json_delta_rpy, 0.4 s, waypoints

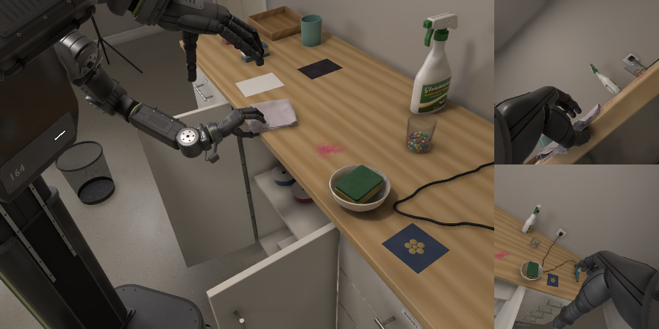R 521 63 1303, 16 8 -98, 89 43 17, 81, tips 13 -10 103, 18 89 104, 3 90 105, -11 90 102, -24 88 86. L 386 465 894, 64 55 -53, -40 -35 -85, 31, tips 13 -18 104, 18 -61 105, 3 -62 105, -10 -60 102, -24 -62 92. Camera 773 -417 1562, -35 69 -64, 93 35 -13

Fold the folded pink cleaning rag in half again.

{"right": {"position": {"x": 0.3, "y": 0.2, "z": -0.2}, "rotation": {"roll": -0.1, "pitch": 0.0, "yaw": 0.1}, "thumb": {"thumb_x": 0.0, "thumb_y": 0.1, "thumb_z": 0.0}, "index": {"index_x": 0.0, "index_y": -0.1, "index_z": 0.0}, "middle": {"middle_x": 0.0, "middle_y": -0.1, "middle_z": 0.0}, "ring": {"ring_x": 0.0, "ring_y": -0.1, "ring_z": 0.0}, "little": {"little_x": 0.0, "little_y": -0.1, "little_z": 0.0}}, "left": {"position": {"x": -3.2, "y": -2.3, "z": -1.3}, "rotation": {"roll": 0.1, "pitch": 0.0, "yaw": 0.1}, "grip": 0.30, "thumb": {"thumb_x": 0.0, "thumb_y": 1.6, "thumb_z": 0.0}, "index": {"index_x": 0.0, "index_y": 8.7, "index_z": 0.0}, "middle": {"middle_x": 0.0, "middle_y": 8.0, "middle_z": 0.0}, "ring": {"ring_x": 0.0, "ring_y": 9.8, "ring_z": 0.0}, "little": {"little_x": 0.9, "little_y": 10.1, "little_z": 0.0}}}
